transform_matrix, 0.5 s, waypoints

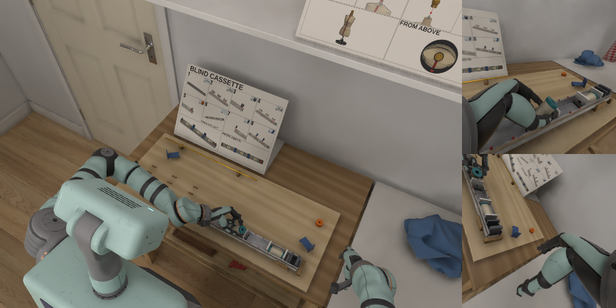R 441 -427 142, 0 -1 -100, 91 42 0, 74, tips 13 -4 104, 17 81 107, 3 83 105. L 440 -90 67, -6 -74 -67, -100 8 0, 11, tips 13 -23 104, 14 -55 105, 6 -37 61. Base. Camera -39 -340 1128, 54 31 -78, 50 -87 0
right matrix: -0.419 0.908 -0.003 0.441 0.908 0.419 -0.005 -0.427 -0.004 -0.005 -1.000 0.142; gripper: 0.074; thumb: 0.013 -0.004 0.104; index: 0.017 0.081 0.107; middle: 0.003 0.083 0.105
left matrix: -0.056 -0.996 -0.062 0.440 -0.666 0.084 -0.741 -0.090 0.744 0.000 -0.669 0.067; gripper: 0.011; thumb: 0.013 -0.023 0.104; index: 0.014 -0.055 0.105; middle: 0.006 -0.037 0.061
base: 0.000 0.000 0.000

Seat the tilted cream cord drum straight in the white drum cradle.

right matrix: -0.419 0.908 -0.003 0.441 0.908 0.419 -0.006 -0.427 -0.004 -0.005 -1.000 0.142; thumb: 0.013 -0.005 0.104; index: 0.018 0.084 0.105
left matrix: -0.041 -0.998 -0.038 0.441 -0.863 0.054 -0.502 -0.092 0.504 0.012 -0.864 0.099; gripper: 0.000; thumb: 0.014 -0.037 0.100; index: 0.015 -0.042 0.101; middle: 0.006 -0.037 0.055
base: 0.000 -0.001 0.000
